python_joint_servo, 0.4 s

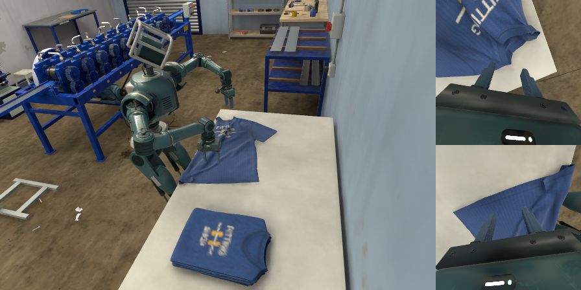R joints 92 59 -98 114 -94 82 -40, 423 -254 934, 4 0 -100, -99 -10 -4, 56. L joints 89 82 -96 123 -96 82 -95, 363 352 929, 6 0 -100, -69 73 -4, 55. Torso joints 396. Base. Camera 812 -1296 1817, -26 77 -58, 96 27 -7
right.servo_j([1.611, 1.034, -1.718, 1.989, -1.636, 1.437, -0.707])
right.gripper.move(0.056)
left.servo_j([1.557, 1.430, -1.679, 2.143, -1.674, 1.426, -1.664])
left.gripper.move(0.055)
torso.move(0.396)
base.move(0.000, 0.000, 0.000)

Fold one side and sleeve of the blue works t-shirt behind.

right.servo_j([1.600, 0.952, -1.706, 1.871, -1.622, 1.436, -0.777])
right.gripper.move(0.059)
left.servo_j([1.543, 1.383, -1.662, 2.083, -1.664, 1.427, -1.427])
left.gripper.move(0.058)
